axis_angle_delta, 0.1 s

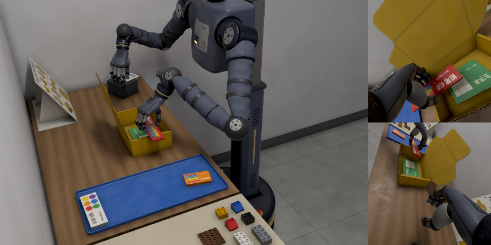R 405 -239 954, 0 0 -100, 58 81 -1, 40, tips 15 19 124, 21 74 126, 4 74 126, -12 75 121, -27 77 109. L 427 144 914, 1 0 -100, -100 3 -1, 42, tips 15 -15 124, 20 -72 125, 4 -73 125, -13 -70 121, -28 -80 109. Base. Camera 808 1440 1733, -32 -79 -52, -91 41 -5

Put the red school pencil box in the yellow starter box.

right position: 0.0 0.0 0.0; rotation: 1.00 0.05 0.01 0.1; gripper: 4.1; thumb: 0.0 0.0 0.0; middle: 0.0 0.1 0.0; ring: 0.0 0.0 0.0; little: 0.0 0.0 0.0
left position: -0.2 -6.2 -0.1; rotation: 0.01 0.01 -1.00 0.5; gripper: 2.8; thumb: 0.1 -2.1 -0.4; index: 0.1 1.2 -0.2; middle: 0.0 0.4 -0.1; ring: 0.0 0.2 0.0; little: 0.0 0.2 0.0
base: 0.0 0.0 0.0
